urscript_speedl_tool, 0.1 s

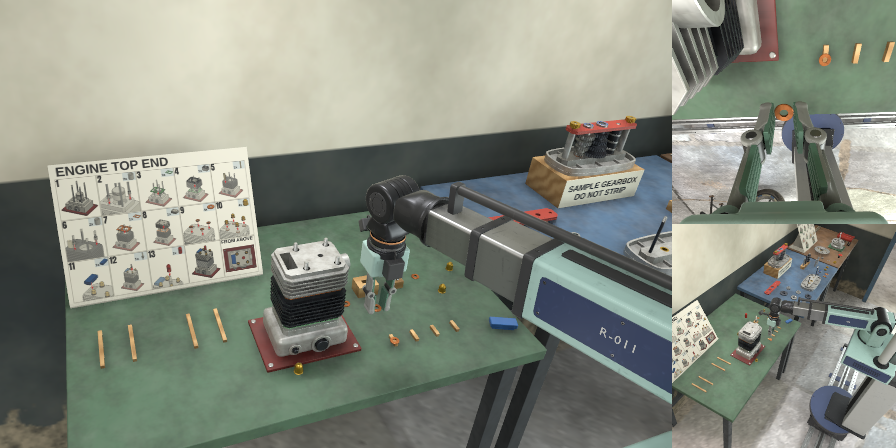R 133 705 839, 0 100 0, 93 0 37, 18. Base. Camera 850, 4 54 84, 100 -8 0

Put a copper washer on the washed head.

speedl(in_tool([0.051, -0.101, -0.235, 0.00, 0.00, 0.00]), a=5)
rq_move(222)
set_base([0.000, 0.000, 0.00])
